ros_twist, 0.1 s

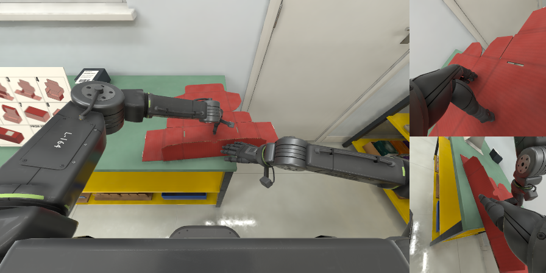R 355 -132 801, -2 -2 -100, 68 74 -3, 25, tips 47 87 63, 23 121 81, 3 129 86, -14 121 83, -33 103 71. L 569 -58 774, 2 0 -100, -96 30 -2, 81, tips 13 7 103, 18 -89 104, 3 -90 106, -11 -90 102, -24 -88 86. Base. Head 0 54. Camera 122 -1 1304, 58 0 -81, 0 -100 0

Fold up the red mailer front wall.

right_twist: {linear: {x: 0.056, y: 0.005, z: 0.001}, angular: {x: -0.40, y: 0.34, z: 0.01}}
right_gripper: {position: 0.026}
right_thumb: {thumb_x: 0.000, thumb_y: 0.000, thumb_z: 0.000}
right_index: {index_x: 0.000, index_y: 0.000, index_z: 0.000}
right_middle: {middle_x: 0.000, middle_y: 0.000, middle_z: 0.000}
right_ring: {ring_x: -0.007, ring_y: -0.009, ring_z: 0.000}
right_little: {little_x: 0.000, little_y: 0.000, little_z: 0.000}
left_twist: {linear: {x: 0.000, y: 0.000, z: 0.000}, angular: {x: 0.00, y: 0.00, z: 0.00}}
left_gripper: {position: 0.080}
left_thumb: {thumb_x: 0.000, thumb_y: 0.000, thumb_z: 0.000}
left_index: {index_x: 0.000, index_y: 0.000, index_z: 0.000}
left_middle: {middle_x: 0.000, middle_y: 0.000, middle_z: 0.000}
left_ring: {ring_x: 0.000, ring_y: 0.000, ring_z: 0.000}
left_little: {little_x: 0.000, little_y: 0.000, little_z: 0.000}
cmd_vel: {linear: {x: 0.000, y: 0.000}, angular: {z: 0.00}}
head: {pan: 0.00, tilt: 0.00}
